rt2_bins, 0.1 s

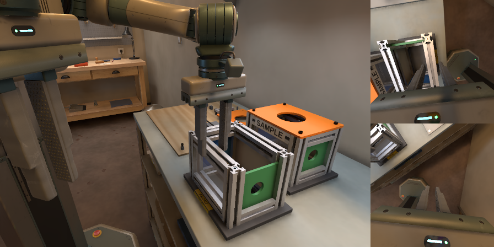R 466 -281 273, 0 0 -100, 0 -100 0, 20. L 588 10 168, 0 0 -100, -75 -66 0, 44. Base. Camera 671 -416 422, -30 86 -41, 95 32 -3

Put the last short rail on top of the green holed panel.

0 128 128 128 128 128 128 216 127 134 142 128 128 129 167 128 128 128
